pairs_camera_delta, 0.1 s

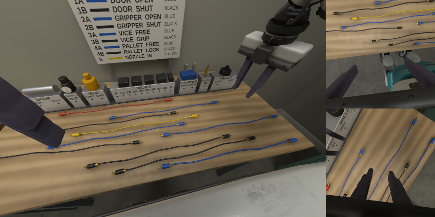R 291 -69 395, 10 59 80, 53 64 -55, 42. L -216 47 137, 0 65 76, 98 -16 13, 128. Base. Head -12 49. Camera 443, 0 -65 -76

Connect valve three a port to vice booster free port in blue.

R: position x=+55 y=-5 z=+19 rotation rx=+0.4 ry=+9.3 rz=+8.0 grip=-12 | L: position x=+0 y=+0 z=+0 rotation rx=+0.0 ry=-0.1 rz=+0.0 | base forward=+0 left=+0 turn_left=+0.0
